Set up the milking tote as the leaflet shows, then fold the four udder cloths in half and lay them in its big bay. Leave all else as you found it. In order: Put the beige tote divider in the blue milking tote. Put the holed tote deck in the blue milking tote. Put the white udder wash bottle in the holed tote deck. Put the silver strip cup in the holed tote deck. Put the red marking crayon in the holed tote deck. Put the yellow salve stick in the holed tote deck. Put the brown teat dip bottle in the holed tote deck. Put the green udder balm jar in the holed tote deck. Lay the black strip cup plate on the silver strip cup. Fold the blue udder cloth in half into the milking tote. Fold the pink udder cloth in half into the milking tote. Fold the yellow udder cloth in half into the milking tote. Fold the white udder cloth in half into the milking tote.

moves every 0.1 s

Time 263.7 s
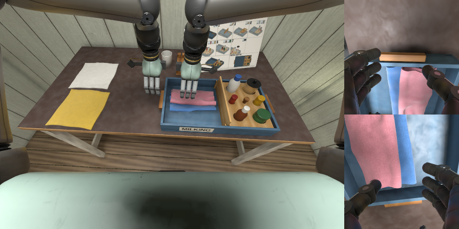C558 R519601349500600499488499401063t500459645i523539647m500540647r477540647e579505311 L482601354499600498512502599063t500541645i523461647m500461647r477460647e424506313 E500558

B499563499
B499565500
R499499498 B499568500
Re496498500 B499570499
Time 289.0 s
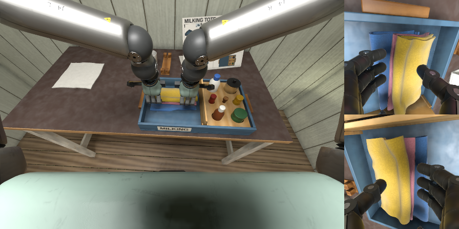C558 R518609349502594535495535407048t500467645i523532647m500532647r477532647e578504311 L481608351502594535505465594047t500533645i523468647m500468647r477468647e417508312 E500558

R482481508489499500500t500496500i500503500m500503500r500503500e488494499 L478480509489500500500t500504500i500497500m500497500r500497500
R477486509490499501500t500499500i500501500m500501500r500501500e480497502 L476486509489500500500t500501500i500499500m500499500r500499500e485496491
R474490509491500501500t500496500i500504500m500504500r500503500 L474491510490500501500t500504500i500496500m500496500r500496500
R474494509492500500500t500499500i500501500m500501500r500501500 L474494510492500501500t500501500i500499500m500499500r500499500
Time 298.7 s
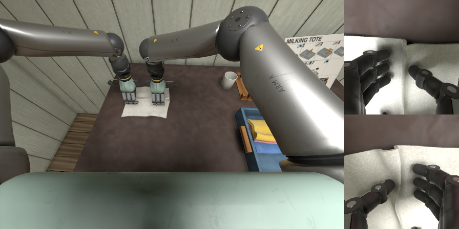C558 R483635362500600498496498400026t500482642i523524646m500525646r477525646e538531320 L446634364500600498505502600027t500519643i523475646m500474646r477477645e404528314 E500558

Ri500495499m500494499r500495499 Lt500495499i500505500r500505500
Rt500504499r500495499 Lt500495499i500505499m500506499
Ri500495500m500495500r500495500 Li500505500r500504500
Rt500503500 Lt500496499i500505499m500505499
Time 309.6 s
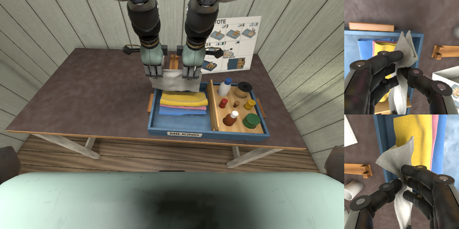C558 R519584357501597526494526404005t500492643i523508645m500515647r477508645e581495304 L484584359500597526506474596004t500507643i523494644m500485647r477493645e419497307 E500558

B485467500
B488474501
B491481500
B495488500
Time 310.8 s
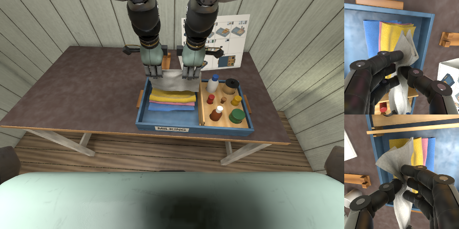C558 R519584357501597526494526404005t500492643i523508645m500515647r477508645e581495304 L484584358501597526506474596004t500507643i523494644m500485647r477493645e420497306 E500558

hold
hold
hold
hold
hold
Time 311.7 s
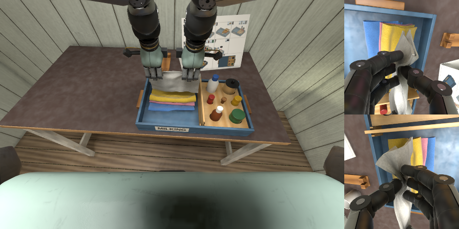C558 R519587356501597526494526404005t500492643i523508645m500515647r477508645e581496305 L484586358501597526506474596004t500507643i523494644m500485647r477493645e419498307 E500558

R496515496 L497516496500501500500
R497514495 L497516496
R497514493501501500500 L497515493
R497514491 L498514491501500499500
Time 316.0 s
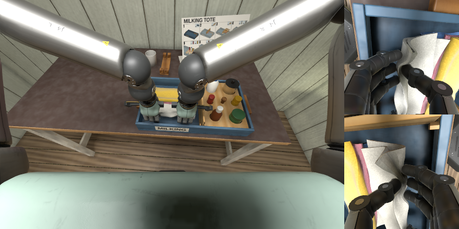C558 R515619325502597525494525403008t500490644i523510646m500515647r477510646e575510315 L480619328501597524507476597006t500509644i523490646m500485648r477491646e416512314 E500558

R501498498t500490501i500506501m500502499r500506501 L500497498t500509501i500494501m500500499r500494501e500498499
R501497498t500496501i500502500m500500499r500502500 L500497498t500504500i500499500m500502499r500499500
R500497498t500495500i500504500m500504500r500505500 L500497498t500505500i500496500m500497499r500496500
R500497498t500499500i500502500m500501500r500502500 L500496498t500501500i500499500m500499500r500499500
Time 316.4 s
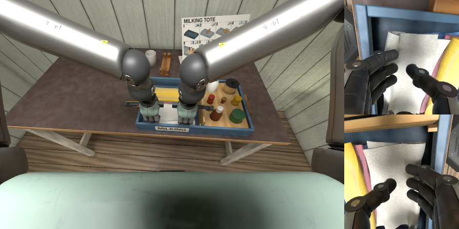C558 R516618325502597525494525403015t500483645i523515647m500515646r477515646e576509314 L480618327501597525507475597012t500516645i523486647m500487646r477486647e416511313 E500558

R500495498499500500500t500496500i500505500m500505500r500505500 L500494498499500500500t500504500i500495500m500495500r500495500
R500493498t500499500i500501500m500501500r500501500 L500493498t500501500i500498500m500498500r500498500
R500491498t500496500i500504500m500504500r500504500e503494497 L500490499499500500500t500504500i500495500m500495500r500495500
R500488498499500500500t500499500i500501500m500501500r500501500e504491495 L500488499t500501500i500499500m500498500r500499500
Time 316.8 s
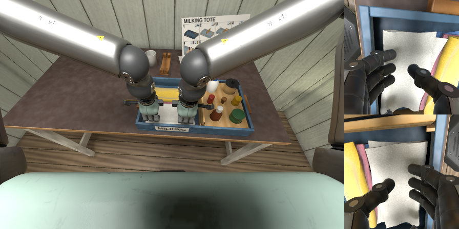C558 R516616325502597524494524403021t500480645i523518647m500518647r477518647e577507313 L480615327501597523507477597018t500519645i523483647m500483646r477483647e415509312 E500558

R500487498498500500500t500495500i500504500m500505500r500505500e505492495 L500487499498500500500t500504500i500496500m500495500r500496500
R501488499498500500500t500499500i500501500m500501500r500501500e506495496 L500488498t500502500i500499500m500499500r500499500
R501490499t500496500i500504500m500504500r500504500e505496497 L500490499t500505500i500496500m500496500r500496500
R500493499t500493500i500507500m500506500r500506500e503497498 L500494499499500500500t500507500i500493500m500494500r500493500
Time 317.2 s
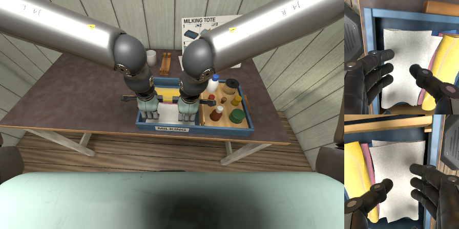C558 R516611324502598521494521403026t500477645i523521647m500521647r477521647e579504311 L480610327501598521507478597024t500522645i523480647m500480646r477480647e414507310 E500558

R500496500t500491500i500509500m500509500r500509500e502499499 Lt500510500i500490500m500490500r500490500
Rr500507500e502500500
Lm500495500
hold
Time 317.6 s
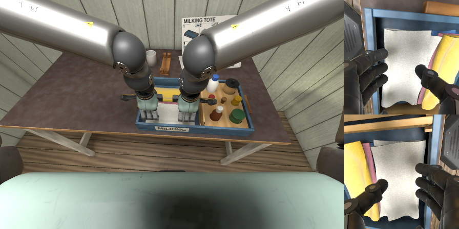C558 R516610325502598521494521403043t500469645i523529647m500530647r477530647e579504311 L480610327501598521507479598042t500531645i523471647m500470646r477471647e413506310 E500558

Lt500499500i500501500m500501500r500501500
L500500500t500499500
L499501501t500498500i500502500r500502500
L498504503t500496500i500504500m500504500r500504500
L498506504499500501500t500496499i500502500m500501500r500502499
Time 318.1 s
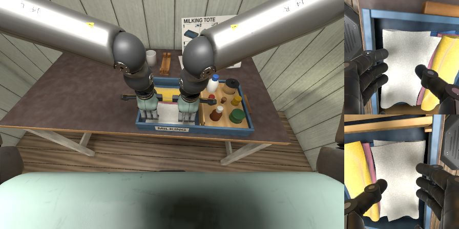C558 R516610325502598521494521403044t500468645i523530647m500530647r477530647e579504311 L479611328501598521507479598040t500530645i523472647m500472646r477472647e413507310 E500558

L497506504t500499500r500502500
L497506504t500496500i500504500m500503500r500504500
L498506504t500495500i500505500m500507500r500505500
L498506504499500500500t500494500i500506500m500510500r500506500
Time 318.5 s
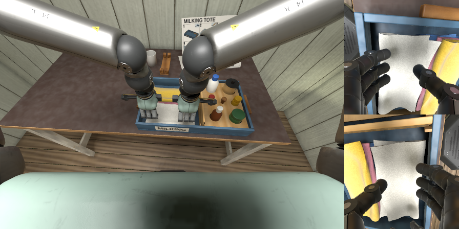C558 R516610325502598521494521403044t500468645i523530647m500530647r477530647e579504311 L478614330500598520507480598033t500526645i523476647m500475646r477476647e413509311 E500558

L497505504t500492500i500505500m500511500r500505500
L496505505t500495500i500505500m500505500r500505500
L496506504499500500500t500495500i500505500m500505500r500505500
L497507503t500495500i500505500m500505500r500505500
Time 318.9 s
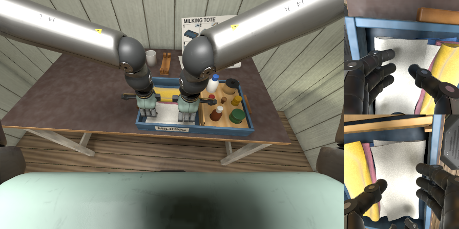C558 R516610325502598521494521403044t500468645i523530647m500530647r477530647e579504311 L477617332500598518507482598017t500519645i523482647m500484647r477482647e412512312 E500558

L499509502t500495500i500505500r500505500
L499511501t500495500i500505500m500504500r500505500
L499512500t500495500i500505500m500503500r500505500
L500512499t500497499i500502499r500502499
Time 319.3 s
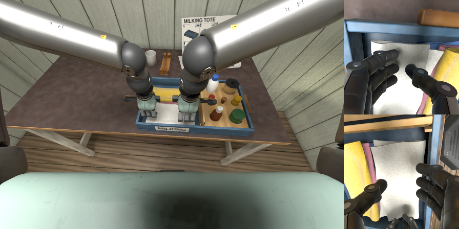C558 R516610325502598521494521403044t500468645i523530647m500530647r477530647e579504311 L476621333500598517507483598007t500514645i523488647m500489647r477488647e412515313 E500558

L500512499t500494498i500503499m500504499r500503499
L500511500t500501500i500501500m500501500r500501500e502505503
L500510499t500497499i500502500m500502499r500502500
L500508499t500494498i500503499m500503499r500503499
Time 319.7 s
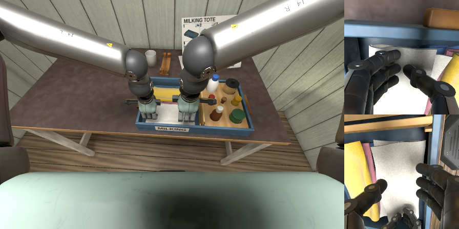C558 R516610325502598521494521403044t500468645i523530647m500530647r477530647e579504311 L476627333500598517507483598002t500511644i523490646m500491646r477490646e413518315 E500558

L500506499t500501501i500501500m500499500r500500501
L500505499t500501500m500499500r500501500
L500503499t500503502i500499501m500498501r500499501
L500502499
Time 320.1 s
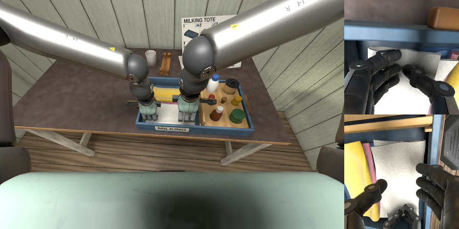C558 R516610325502598521494521403044t500468645i523530647m500530647r477530647e579504311 L476629333500598517507483598001t500511644i523491646m500491646r477491647e413519316 E500558

Lt500501501r500499500
hold
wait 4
L501500500
L501500500500500499500
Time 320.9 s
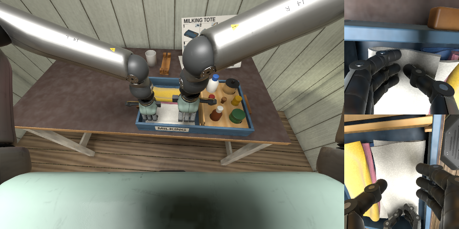C558 R516610325502598521494521403044t500468645i523530647m500530647r477530647e579504311 L476630333500598517507483598003t500511645i523490647m500491647r477490646e413520316 E500558

L501501500t500501500
L501501501
L501500502
L501500503m500499500
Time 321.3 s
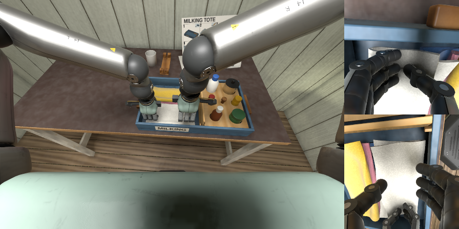C558 R516610325502598521494521403044t500468645i523530647m500530647r477530647e579504311 L476630334501598517507483598003t500512645i523490647m500491647r477490646e413520316 E500558

L501500504
L501499503
L502499503i500499500
L502500503
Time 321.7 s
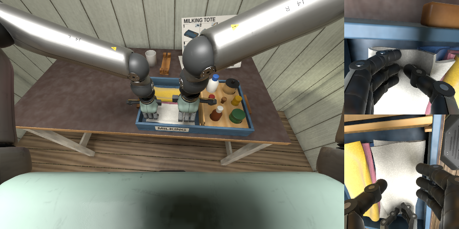C558 R516610325502598521494521403044t500468645i523530647m500530647r477530647e579504311 L477630336501598517507483598004t500512645i523490647m500490646r477490646e414520316 E500558

L502500503
L501500503
L501500504
L501499504
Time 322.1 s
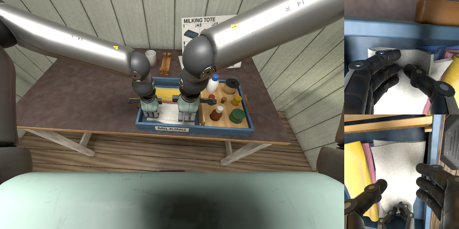C558 R516610325502598521494521403044t500468645i523530647m500530647r477530647e579504311 L477630338501599517507483598004t500512645i523490647m500490646r477490647e414521316 E500558

L501499502
L501500501
hold
L500500500
hold
Li500501500
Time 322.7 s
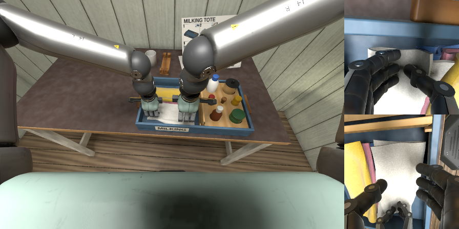C558 R516610325502598521494521403044t500468645i523530647m500530647r477530647e579504311 L478630339501598517507483598004t500512645i523490646m500490646r477490647e414521316 E500558

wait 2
L499500498
L499500496
L499499495
L499499495m500499501r500500501
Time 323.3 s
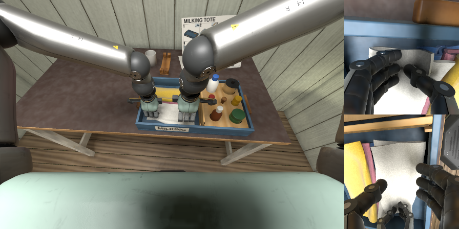C558 R516610325502598521494521403044t500468645i523530647m500530647r477530647e579504311 L477630338501598517507483598004t500512645i523491646m500490646r477490646e414521316 E500558

L499500495i500499501
L499500495
L498499494
L499499494i500499500r500499500
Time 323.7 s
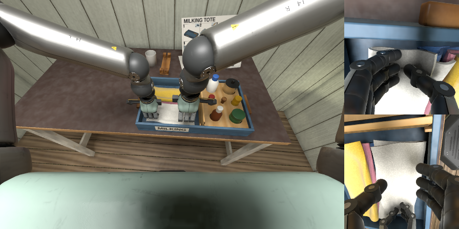C558 R516610325502598521494521403044t500468645i523530647m500530647r477530647e579504311 L477630336501598517507483598004t500512645i523491647m500490647r477491647e413521316 E500558

L499499494i500498500
L499499495
L499499496501500499500
L500496497m500499500
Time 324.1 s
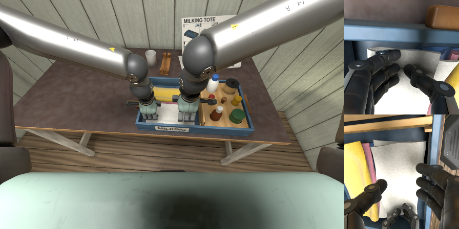C558 R516610325502598521494521403044t500468645i523530647m500530647r477530647e579504311 L476630334502598518507482598004t500512645i523490647m500490647r477491647e412521315 E500558

L501494498500500500500
L502492499i500501500
L502491499t500501500i500499500m500499500r500498500
L501487498
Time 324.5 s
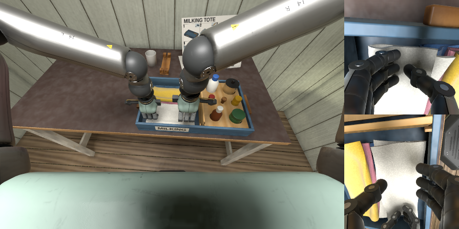C558 R516610325502598521494521403044t500468645i523530647m500530647r477530647e579504311 L477627334502598518507482598005t500512645i523489647m500489647r477490647e412519315 E500558

L501484498t500502500m500499500e500488496
L502482498t500502500i500498500m500498500r500498500
L503481498
L503480498t500502500i500498500m500497500r500497500
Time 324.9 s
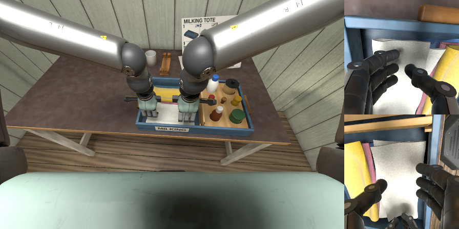C558 R516610325502598521494521403044t500468645i523530647m500530647r477530647e579504311 L477620333502598518507482598008t500514645i523487647m500488647r477488647e412514313 E500558

L502481498m500499500r500499500
L502485498t500502500i500498500m500498500r500498500
L502490499
L501495499
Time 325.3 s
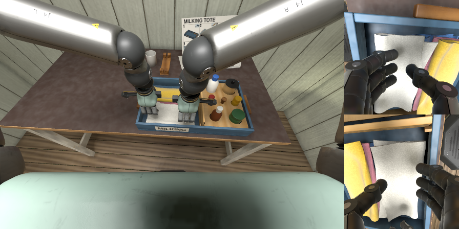C558 R516610325502598521494521403044t500468645i523530647m500530647r477530647e579504311 L478613333502598518506482598012t500516645i523486647m500486647r477486647e411510311 E500558

Lt500501500
L500499499
hold
Lt500501500i500499500m500499500r500499500
L500500497t500502500i500498500m500498500r500498500
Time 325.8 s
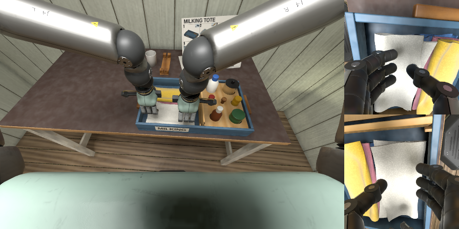C558 R516610325502598521494521403044t500468645i523530647m500530647r477530647e579504311 L478613333502598518507482598014t500517645i523485647m500485647r477485647e411510311 E500558

L499500494499500500500t500501500i500499500
L498500490497500500500t500504500i500496500m500496500r500496500
L497499487496500500500t500501500i500499500m500499500r500499500
L497500486496500501500t500504500i500496500m500496500r500496500
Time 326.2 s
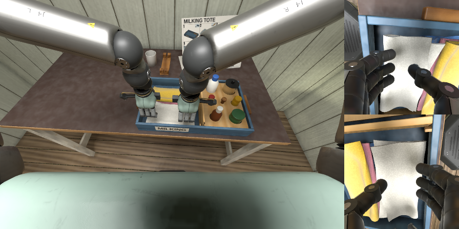C558 R516610325502598521494521403044t500468645i523530647m500530647r477530647e579504311 L477613328502599513507487599019t500519645i523482647m500482647r477482647e410510310 E500558

L497500486497500501500t500501500i500499500m500499500r500499500
L498500487497500500500t500505500i500496500m500496500r500496500
L497499487496500500500t500501500i500499500m500499500r500499500e498497497
L497499486496500500500t500504500i500496500m500496500r500496500e499497497
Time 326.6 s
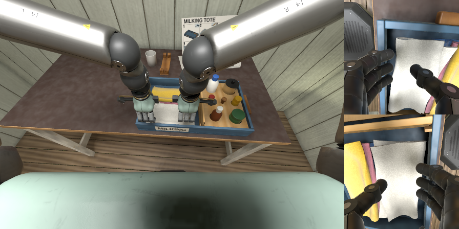C558 R516610325502598521494521403044t500468645i523530647m500530647r477530647e579504311 L476613323501600508507492599025t500522645i523480647m500479647r477479647e409510310 E500558

L498499486496500500500t500501500i500499500m500499500r500499500e498501499
L498499486496500501500t500504500i500496500m500496500r500496500
L497500486496500501500t500501500i500499500m500499500r500499500
L497501486496500500500t500504500i500496500m500496500r500496500
